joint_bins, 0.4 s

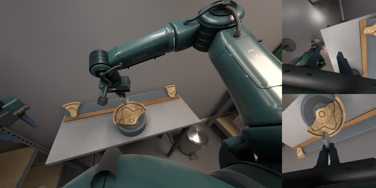R joints 115 10 -109 101 -89 83 -75, 457 -23 224, 35 -21 -91, 31 95 -10, 7. L joints -35 110 37 121 -76 81 -78, 366 330 212, 0 -1 -100, 87 -49 0, 47. Torso joints 447. Base. Head -15 42. Camera 110 -22 532, 72 -19 -67, -26 -97 0

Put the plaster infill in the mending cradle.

130 114 126 143 124 135 98 0 128 128 128 128 128 128 128 108 128 128 128 128 128 128
